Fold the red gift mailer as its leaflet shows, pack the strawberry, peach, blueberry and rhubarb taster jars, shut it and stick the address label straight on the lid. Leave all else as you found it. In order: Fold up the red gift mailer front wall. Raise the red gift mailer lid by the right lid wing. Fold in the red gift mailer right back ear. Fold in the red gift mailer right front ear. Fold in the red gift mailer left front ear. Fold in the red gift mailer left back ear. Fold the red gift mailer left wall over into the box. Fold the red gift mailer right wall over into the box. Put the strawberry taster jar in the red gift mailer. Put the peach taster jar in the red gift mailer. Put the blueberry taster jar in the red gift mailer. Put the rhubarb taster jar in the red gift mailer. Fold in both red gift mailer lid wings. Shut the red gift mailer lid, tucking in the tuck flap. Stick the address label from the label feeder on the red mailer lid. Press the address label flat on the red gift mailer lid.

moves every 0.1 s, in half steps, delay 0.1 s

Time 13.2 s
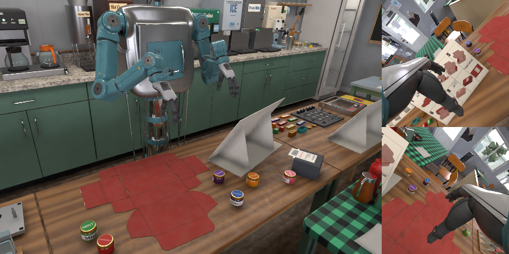C527 R480608493500600500555500416096t515488623i521606624m504606625e406597531 L545604561500600500445500584096t515512623i521394624m504394625e530603635

hold
B500496500
B500487500
B500474500
B500462500
B500452500
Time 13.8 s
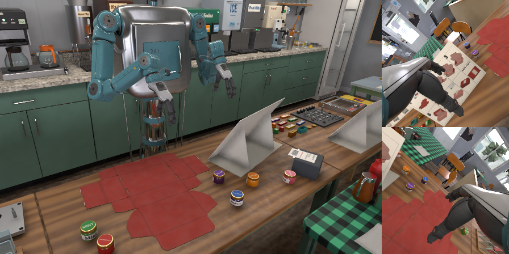C527 R474608489499600500555500416096t515488623i521606624m504606625e402597528 L539604557500600500445500584096t515512623i521394624m504394625e526603632

B500444501
B500439501
B500437500
B500438500
B500442500
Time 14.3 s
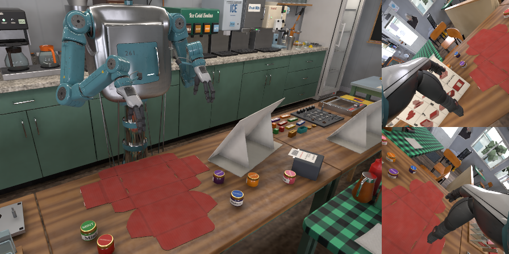C527 R447608471500600500555500416096t515488623i521606624m504606625e377597511 L512604539500600500445500584096t515512623i521394624m504394625e500603615

B500448500
B500456500
B500467501
B500480501
B500492500
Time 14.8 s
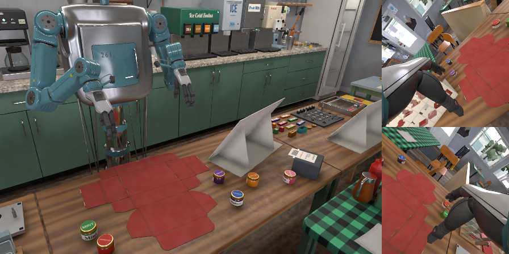C527 R427608457500600500555500417096t515488623i521606624m504606625e354597496 L491603526500600500445500583096t515512623i521394624m504394625e478603601

hold
hold
hold
hold
hold
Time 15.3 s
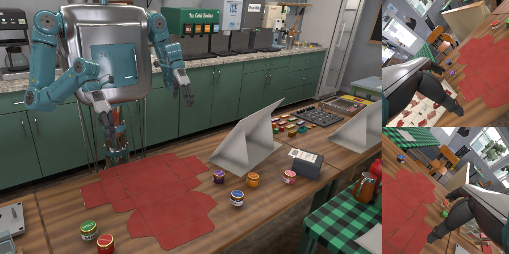C527 R427608457500600500555500417096t515488623i521606624m504606625e353597495 L491604526500600500445500584096t515512623i521394624m504394625e476603600

hold
hold
R500508500e504510504 L500508500e498508500
R500522500e505526507 L500522500e498522498
R500538500e507542507 L500536500e498538498
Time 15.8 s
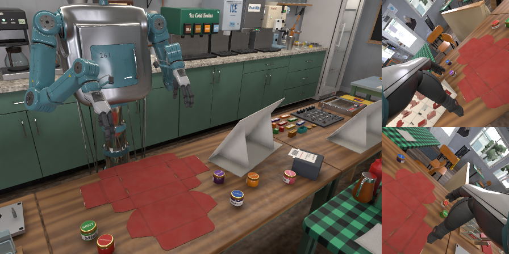C527 R426610457500600500555500417096t515488623i521606624m504606625e353598495 L491605526500600500445500584096t515512623i521394624m504394625e476604600

R500548500e507552509 L500548500e496546500
R500556500e505556513 L500558498e492550503
R500556500e505554511 L502560498502500502500e494548503
R500548500e506550505 L502554498e498546500
R500544500e506548503 L502554498502500500500e500544498
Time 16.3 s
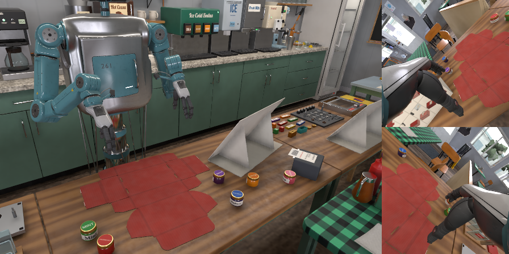C527 R426623457500600500555500417096t515488623i521606624m504606625e354611498 L491618525499600500445499584096t515512623i521394624m504394625e475615600

R500544500e506548503 L500552498502500500500e500546498
R500546500e506548503 L500552498504500502500e502544498
R500542500e508546501 L500548498e502544496
R500540500e508548503 L502550498e502544496
R500542500e510550503 L502552498502500502500e500546498
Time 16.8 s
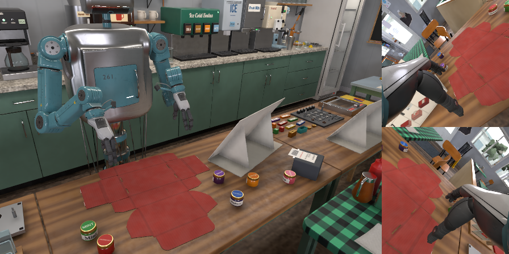C527 R426634457500600500555500417096t515488623i521606624m504606625e355623499 L491632525498600503445497583096t515512623i521394624m504394625e475627600

R500538500e510550503 L502548500504500502500e503546494
R500526500e514544499 L500534500e505540486
L500516498
R500502500
hold
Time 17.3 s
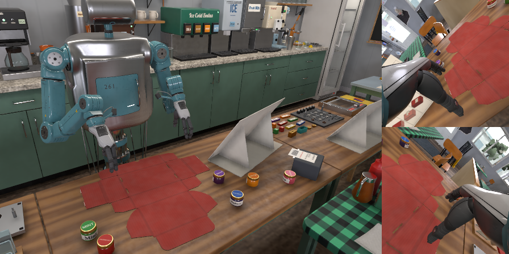C527 R427641457500600500555500417096t515488623i521606624m504606625e358635499 L492640525497600504445495583096t515512623i521394624m504394625e476637598

hold
L500502500
hold
hold
Ri498500500m500488501
Ri496500500m500457488
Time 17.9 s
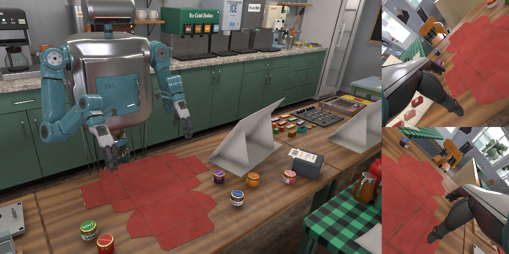C527 R427641457500600500555500417096t515488623i521606624m504606625e358634499 L491641525497600504445495583096t515512623i521394624m504394625e476637598

Ri495500500m501442464
Rm502458455
Ri498500500m502482467
Rm501496486
Rm500498493
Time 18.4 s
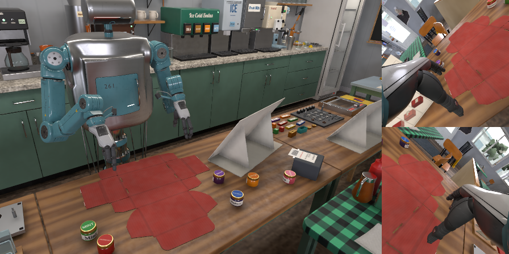C527 R426641457500600500555500417072t515488623i516604624m506545582e358634499 L491641525497600504445495583096t515512623i521394624m504394625e476637598

Rm500499495
R499504506500498500500 L497504494500506500500t500496501i500505501m500505500
R498512520500492500500t500506502i500494502m500500498 L490514481500520500500t500494502i500504501m500502500
R497518530500486500500t500502500i500499500 L483522470498530500500t500499500i500503501m500501500
R494518534500484500500t500504501i500495501 L481524466498534500500t500497500i500506500m500505500
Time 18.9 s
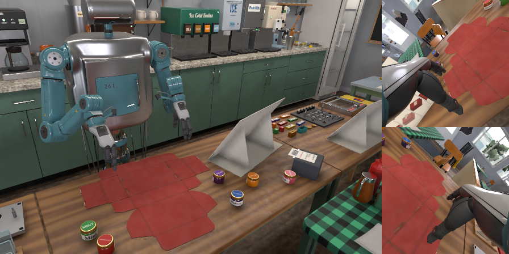C527 R426642459500600500557500418070t515489623i516604624m506543574e357635500 L490642523497600505450495587096t515509624i521398625m504397625e476637598

R494518534500484500500t500506500i500496500 L482524464498536500500t500492500i500511500m500510500
R494518534500484500500t500507501m500500501 L482524464498536500500t500494500m500512500
R495520532500484500500t500506500i500496499 L483524466498536502500t500492500i500509500m500512500
R497520530500486500500t500505500 L484526464498534502500i500505500m500505500
R497520530502486500500t500504500i500496498 L484526464498534500500t500491500i500505500m500507500
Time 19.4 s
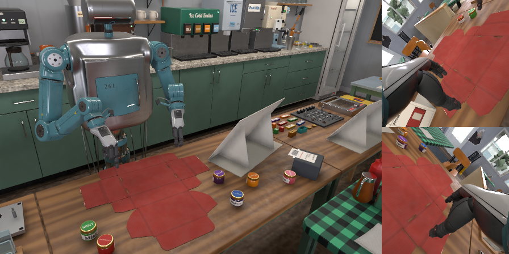C527 R425647467500600499568500427056t515498625i516594627m506544574e349636505 L486648514498600504480496598075t515500624i521410625m504409625e480636597

R497520530502484500500t500504499i500500499 L482524464496534500500t500488500i500504500
R495518530500484500500t499505497i499496496 L482524464496536502500t500488500i500508500m500509500
R495518532500484500500t499505494i499495492 L484522464498536502500t500494500
R497518532500484500500t500505493i500495492 L486522464498534500500t500493500i500506500
R497520532500484500500t500503494i500497492 L483522466498534500500t500501500i500501500
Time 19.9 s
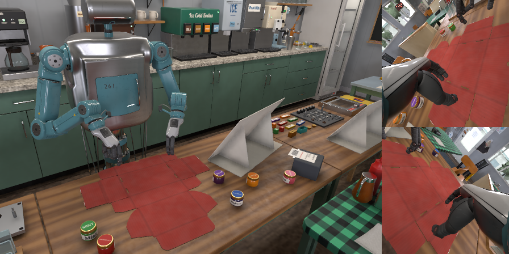C527 R424651475499600500578500437044t515506622i515586622m506544575e343636508 L481654504499600503512497599051t515486624i521420626m504420625e485634592

R495520532500486500500t500505491i500496493 L483524466498536500500t500496500i500506500m500506500
R495520532502486500500t500505491i500496492 L483526466498536502500t500491500i500511500m500511500
R494520534502484500500t501505492i501496494 L484526464498534502500t500489500i500513500m500512500
R497520532500484500500t501505496i501496497 L484524464498534500500t500489500i500513500m500512500
R497520532500484500500t501505498i501495499 L482520462498534500500t500496500i500506500m500505500
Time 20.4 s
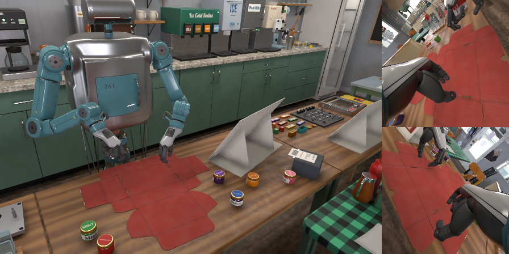C527 R423657484499600500586501448033t516514609i516579609m506544575e337635511 L477661495500600502542499591030t515477624i521432626m504431626e488632583

R497518532500484500500t500505499 L484520464498536500500t500496500i500507500m500506500
R497514528500488498500t501505500i501495500 L487516470498528502500t500496500i500506500m500506500
Ri500496500 L493510485498514502500t500495500i500507500
R500502504 L498502496498504500500t500495500i500507500m500506500
Rt500500499i500498499m500500499 Lt500495500i500506500m500506500
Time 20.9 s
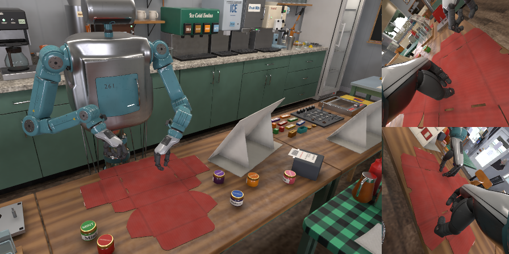C527 R422660491500600500591500458022t517521607i517572608m506544575e332634513 L473665487499600500564500577011t516469625i521444626m504442626e490629574

Rt499498500i500499500 Lt499495500m500506500
Rt499498500i500499500 L500502500t499495500m500505499
Rt500501500i500501500 L492514497t500494500
Ri500499499 L485530492t500494500m500501500
Rt501502500i500501500 L479538488t501495499i500503499m500501500
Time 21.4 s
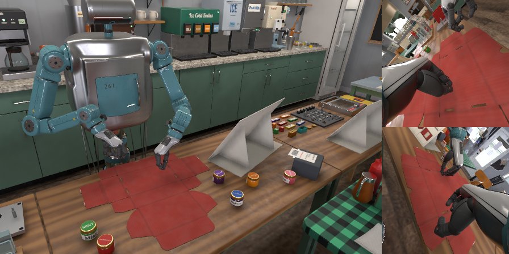C527 R422660491500600500591500458021t516521607i517570608m506544574e332634513 L473666487500600500564500577000t515462625i521449626m504450625e489629574

L479538488t501488495i499508496m500504498
Rt500501500m500500501 L487524493500500500500t502483493i499512495m500506497
L494510497t504473487i498518491m501508495
Lt504473486i498519490m501508495
Lt504474487
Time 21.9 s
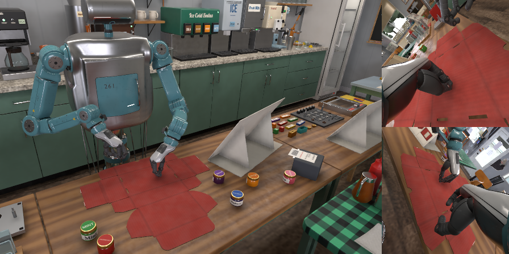C527 R422660491500600500591500458020t517523607i517571607m506544574e332634513 L469674485500600500564500577000t515456623i522450625m504452624e486631572

Lm500507496
L500502500
L500508500
L500510500
L500506502
hold
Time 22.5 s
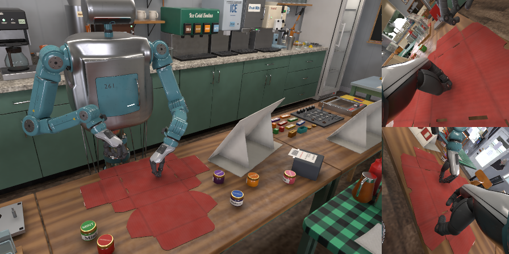C527 R422660491500600500591500458019t517523606i517571607m506544575e332634513 L469674485500600500564501577000t514456623i520450625m505452624e486631572

hold
L500508502
L500512500
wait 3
R499506512497496490500 L498512504
R499512526494492479500 L495512508
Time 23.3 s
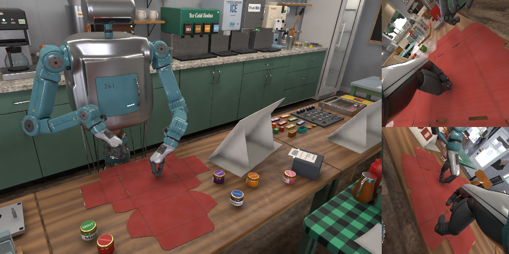C527 R422660491500600500591500458019t517523606i517571607m506544575e332634513 L469674485500600500564501577000t514456623i520451625m505452624e486631572

R496516534493490473500 L493512511
R496514534491490473500 L492512515
R496514534491490473500 L492512515
R498516534491490473500 L493512513
R498518534491490473500 L491512513
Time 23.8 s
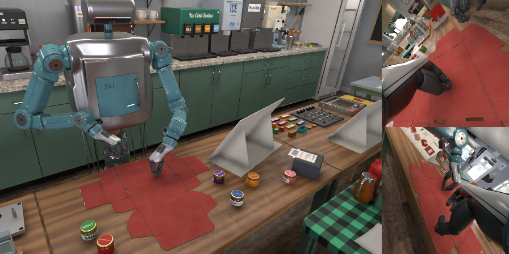C527 R423664498521597494591478466019t517523606i517571607m506544575e319629522 L468674486500600499564501577000t514456623i520451625m505452624e486631574

R498516534493490473500 L490510515
R498516534493488473500 L492510515
R498516534491488473500 L492510515
R498516534491490473500 L492510515
R499514532493492473500 L495510514
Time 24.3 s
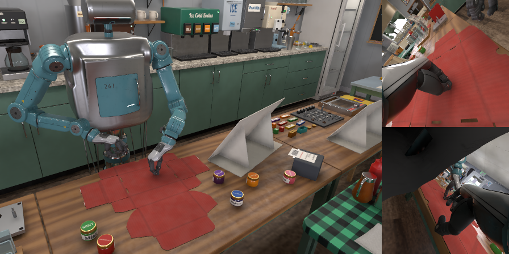C527 R423668507545589489586454478019t517523606i517571607m506544575e311624528 L466674488500600499564501577000t514456623i520450625m505452624e485632576

R500508520496494483500 L497510510
hold
hold
hold
R499514488
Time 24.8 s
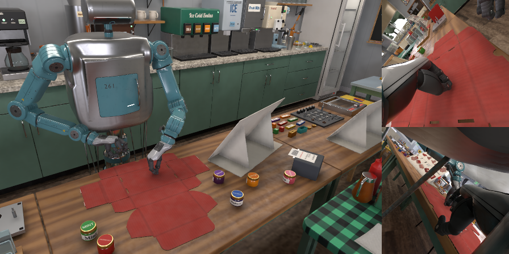C527 R424669511555582488581443483019t517523606i517571607m506544575e309622531 L465674489500600499564501577000t514456623i520450625m505452624e485632577

R499526476
R497534470
R499534470
R501530468
R501524468
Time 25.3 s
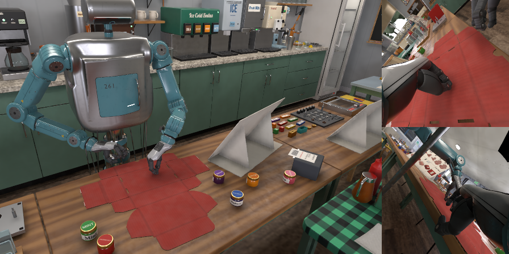C527 R423675506555582488581443483019t517523606i517571607m506544575e311624526 L465674489500600499564501577000t514456623i520450625m505452624e485632577

R500516480
hold
hold
hold
R503500494
R507500491
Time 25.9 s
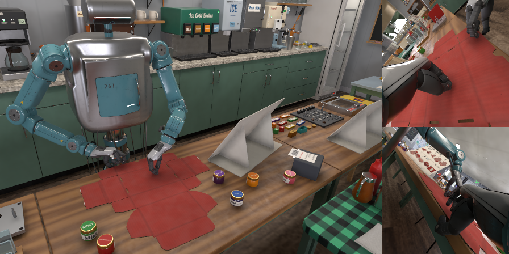C527 R423679502555582488581443483019t517523606i517571607m506544575e312625522 L465674489500600499564501577000t514456623i520450625m505452624e485632577

R505500490
hold
R502500496
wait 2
R502498498t498501500
R502494498
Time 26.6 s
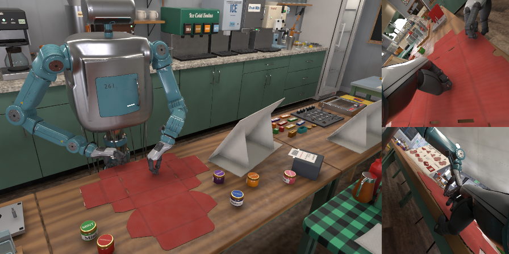C527 R424679501555583489581444483020t518523606i517571607m506544575e313625521 L465674489500600499564501577000t514456623i520450625m505452624e485632577

R502490496t498501500
R500488496 L499510506
R501488494t498502499
R503486494t497502499
R505482494
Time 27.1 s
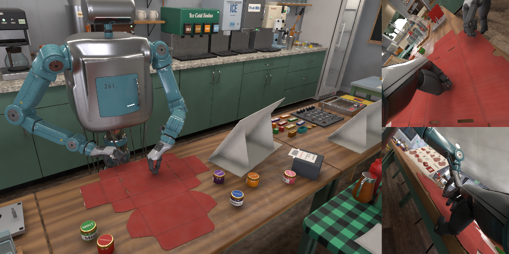C527 R424677501555583489581444483021t518522607i517571607m506544575e312624521 L465674489500600499564501577000t514456623i520450625m505452624e485632577

R505480492t497503499
R505484490t498503499
R505484490
R507484491
R507484491t499504498
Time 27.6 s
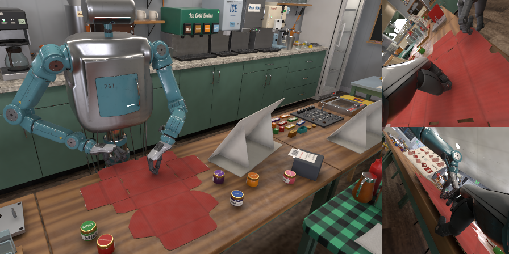C527 R424673499555583488581444483021t516522607i517571607m506544575e311624519 L465674490500600499564501577000t514456623i520450625m505452624e485632577

R507488493
Rt500504498
hold
Rt500504499
hold
R504492498t501504499
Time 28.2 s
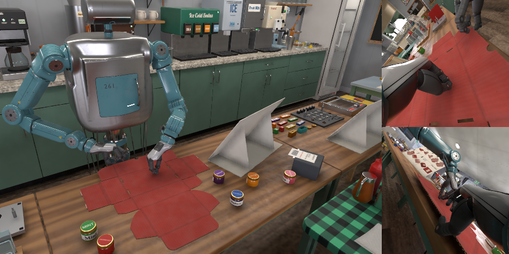C527 R425672498555583488581444483020t516522606i517571607m506544575e311623518 L465674490500600499564501577000t514456623i520450625m505452624e485632577

R507484495
R509478493
R511476491t500505498
R511476487
R512478485
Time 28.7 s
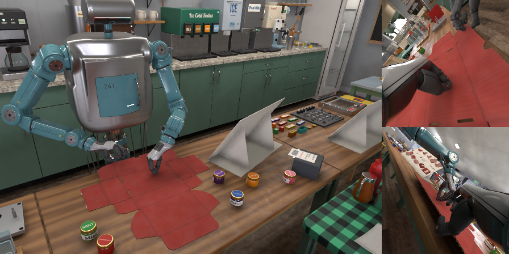C527 R426668497555583488581444483021t517522606i517571607m506544575e311623517 L465674490500600499564501577000t514456623i520450625m505452624e485632577

R512484481
R512492477t500505499
R513496475
R516496480t499505499
R522494482
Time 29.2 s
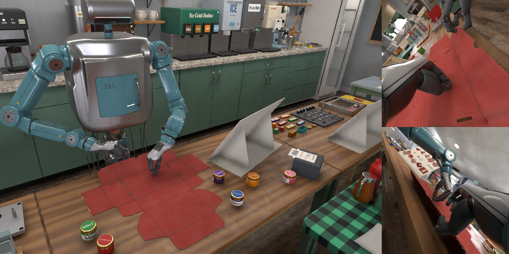C527 R428666492555583488581444483019t517523606i517571607m506544575e313623512 L465674490500600499564501577000t514456623i520450625m505452624e485632577

R524492484
R526488485
R528486485
R528488487t500504499
R526490487
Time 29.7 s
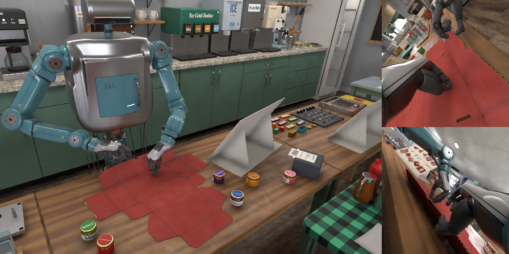C527 R434664488555583488581444483019t517524606i517571607m506544575e317625507 L465674490500600499564501577000t514456623i520451625m505452624e485632577

R522492486t500503499
hold
hold
hold
R499502510
R494506519
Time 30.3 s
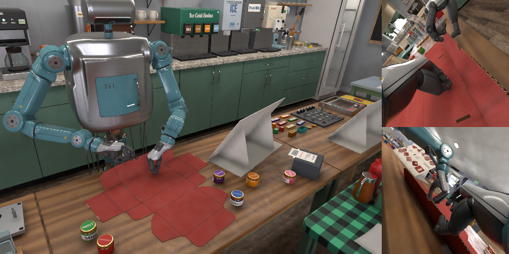C527 R437663486555583488581444483019t517524606i517571607m506544575e320626505 L465674490500600499564501577000t514456623i520451625m505452624e485632577

R493508525t500502500
R495508526
R497510530
R497512530500500500500t500499500
R498508520t500498500
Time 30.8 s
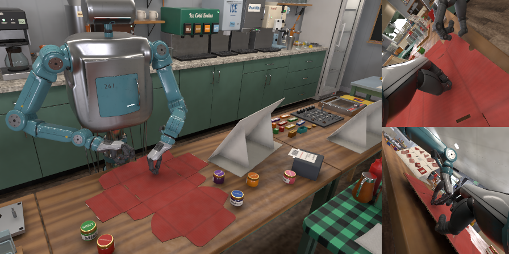C527 R435665492555582488581443483017t517526606i517571607m506544575e319627511 L465674490500600499564501577000t514456623i520451625m505452624e485632577

R499504506
hold
Rt500499500
hold
L500504500
L505492490
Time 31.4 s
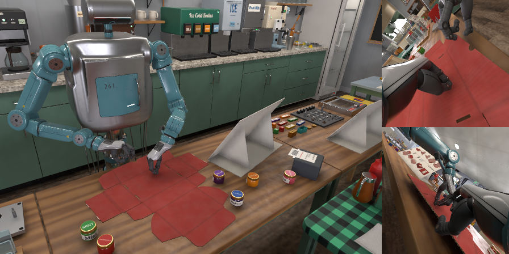C527 R435666495556582488581443483019t517523606i517571607m506544575e319628513 L465674490500600499564501577000t514456623i520451625m505452624e485632577

L510486479502498500500
R500500500 L516490465500496500500
L520498460500496500500e512486465
L520500458500496500500
L520500458500496500500e518480464
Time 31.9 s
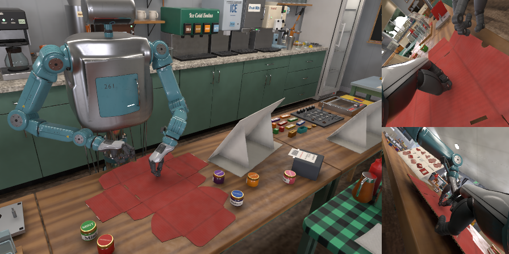C527 R435666495556582488581443483019t517523606i517571607m506544575e319628513 L469673482500600500562500578000t514456623i520450625m505452624e486630571

L518500458498496500500e522474464
L517500468498496500500
L510500483
hold
hold
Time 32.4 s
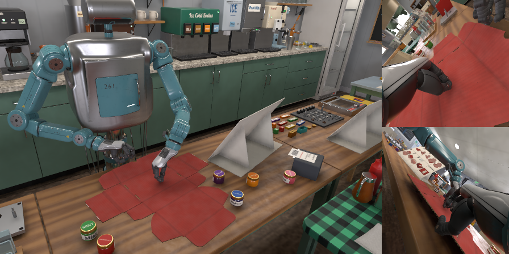C527 R435666495556582488581443483019t517523606i517571607m506544575e319628513 L472673475499600500560501580000t514456623i520450625m505452624e490626563

hold
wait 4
L502508500
L502516500
L500518500
L498516498
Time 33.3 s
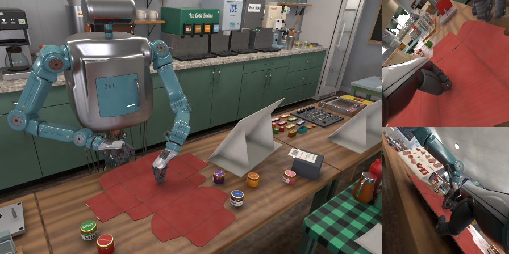C527 R435666495556582488581443483019t517523606i517571607m506544575e319628513 L473674475499600499560501580000t514456623i520451625m505452624e489626563

hold
L498518500
hold
hold
R500512502501500508500
R500524504503500514500
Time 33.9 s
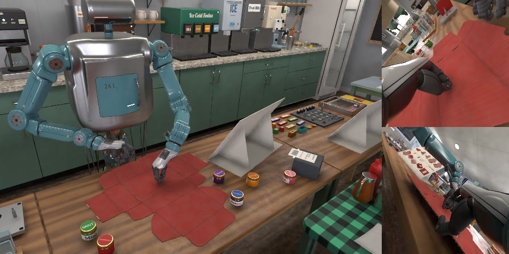C527 R435666495555583488581444483019t517523606i517571607m506544575e319628513 L473674475500600499560501580000t514456623i520451625m505452624e489626563

R502530502504500517500
R504530500505500515500
R508528497
R515524493
R520514486500500502500
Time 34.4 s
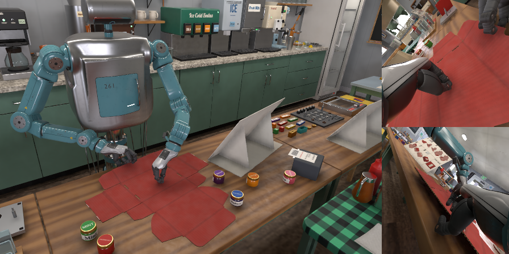C527 R436674496546588490586453482019t517523606i517571607m506544575e322629512 L473674475500600499560501580000t514456623i520451625m505452624e489626563

R524502482
R522494480
R516482482
R512474485
R514472485
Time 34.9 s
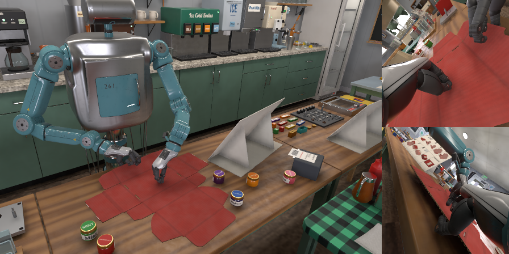C527 R441672492545589490587454482020t517523606i517571607m506544575e327631508 L473674474500600499560501580000t514456623i520451625m505452624e489626563

R516472484
R518474482
R520476482
R522478480t499501500
R525480476
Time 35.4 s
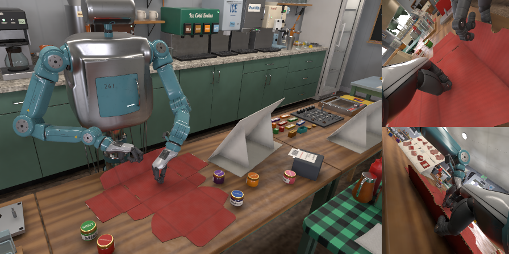C527 R444666488545589490587454482021t517522607i517571607m506544575e329631504 L473674474500600499560501580000t514456623i520451625m505452624e489626563

R525486476
R518492482t499503499 L500518502502500500500
hold
hold
R502500498t499504498
